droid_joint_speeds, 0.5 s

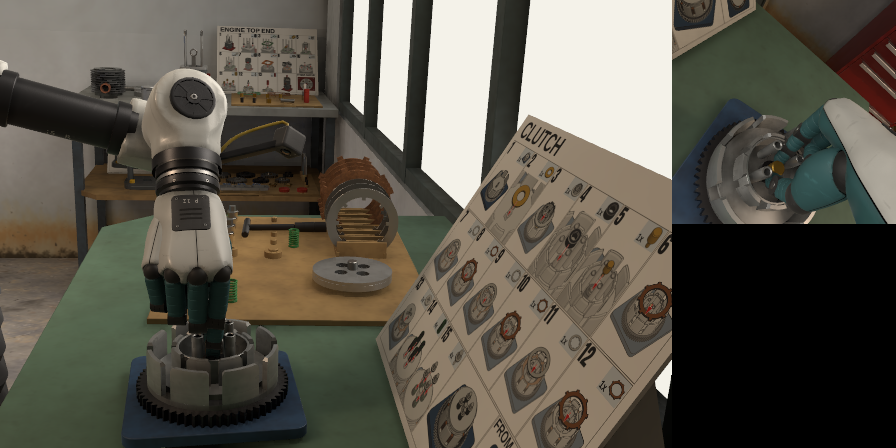R joints -8 59 76 24 -79 105, 280 -709 865, 4 0 -100, -30 -95 -1, 4, tips 16 33 124, 16 57 125, 7 45 63, -10 43 56, -22 42 51. Torso joints 406. Base. Camera 57 -1351 1175, 46 84 -28, 88 -47 4

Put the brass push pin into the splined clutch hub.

[0.01, -0.01, -0.01, -0.01, 0.00, -0.01, 1.00, 0.000, -0.010, 0.005, -0.001, 0.013, 0.006, 0.000, 0.000, 0.000, 0.000, 0.000, 0.000, 0.000, 0.000, 0.000, 0.000, 0.000, 0.000, 0.000]
